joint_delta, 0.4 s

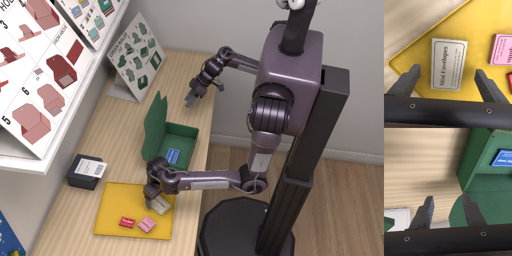R joints -15 20 8 118 -68 -50 61, 424 -198 155, 45 28 -85, -30 94 16, 44. L joints -4 0 17 94 -52 -88 8, 410 268 44, 2 0 -100, 46 89 1, 86. Torso joints 875. Base. Camera 121 1046 1349, 15 -67 -73, -96 -27 5

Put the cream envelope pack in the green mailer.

R499500501501500500500500 L507542455445532547516499 B500500500
